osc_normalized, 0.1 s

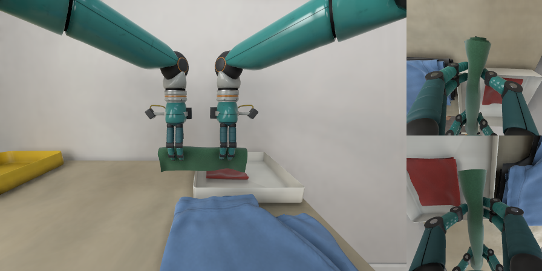R 603 -64 131, 0 1 -100, -100 0 0, 19, tips 0 -19 146, 12 17 147, -12 17 146. L 602 74 130, 0 0 -100, 100 -1 0, 16, tips 0 16 146, 12 -17 147, -12 -17 146. Base. Head 0 14. Camera 201 0 286, 97 0 -25, 0 -100 0

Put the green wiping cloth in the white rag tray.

[0.000, 0.000, 0.000, 0.000, 0.000, 0.000, 0.75, 0.000, 0.000, 0.000, 0.000, 0.000, 0.000, 0.000, 0.000, 0.000, 0.000, 0.000, 0.000, 0.000, 0.000, 0.000, 0.77, 0.000, 0.000, 0.000, 0.000, 0.000, 0.000, 0.000, 0.000, 0.000, 0.000, -0.016, 0.000, 0.000, 0.000]
